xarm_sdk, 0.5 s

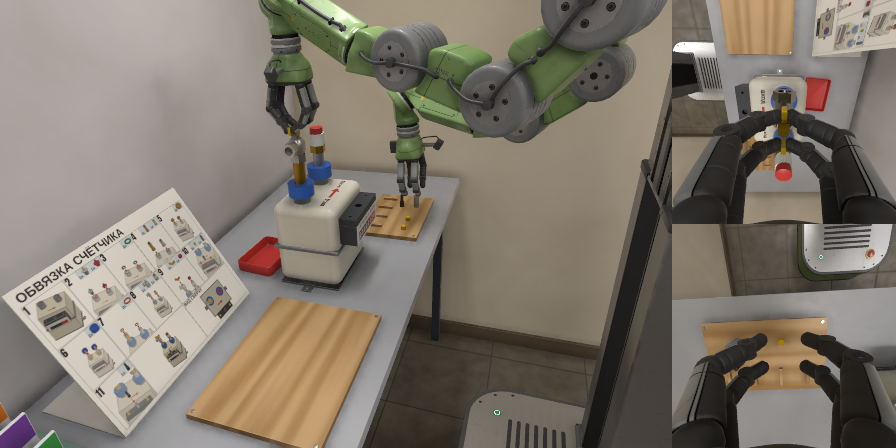R 425 -325 822, -9 -1 -100, 2 100 -1, 37, tips 18 -26 147, 18 27 146, -18 26 146, -18 -27 146. L 611 -11 1082, 1 0 -100, 100 -1 1, 0, tips 19 8 144, 18 -8 144, -18 -8 144, -18 8 144. Base. Camera 147 891 1370, 35 -81 -46, -93 -36 -7
right.set_servo_cartesian([425.5, -325.3, 822.0, -179.2, -5.4, 178.6])
right.set_gripper_position(246)
right.move_thumb(18.3, -25.7, 146.7)
right.move_index(18.4, 26.8, 146.4)
right.move_middle(-18.4, 26.4, 146.4)
right.move_ring(-18.4, -26.7, 146.3)
left.set_servo_cartesian([610.6, -11.3, 1082.2, 179.4, -0.1, 89.7])
left.set_gripper_position(0)
left.move_thumb(18.8, 7.9, 144.3)
left.move_index(18.4, -8.1, 144.1)
left.move_middle(-18.4, -8.1, 143.6)
left.move_ring(-18.4, 7.9, 143.7)
base.move(0.0, 0.0, 0.0)

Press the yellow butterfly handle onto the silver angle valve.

right.set_servo_cartesian([428.7, -279.9, 777.2, -179.8, -4.1, 179.9])
right.set_gripper_position(0)
right.move_thumb(18.3, -5.2, 140.0)
right.move_index(18.4, -0.5, 137.0)
right.move_middle(-18.4, -0.9, 137.0)
right.move_ring(-18.4, 0.6, 136.8)
left.set_servo_cartesian([609.4, -1.1, 1123.4, 179.9, -0.4, 89.6])
left.set_gripper_position(25)
left.move_thumb(18.8, 10.6, 144.5)
left.move_index(18.4, -10.7, 144.4)
left.move_middle(-18.4, -10.1, 143.8)
left.move_ring(-18.4, 10.1, 144.1)
base.move(-0.1, -0.1, 0.0)
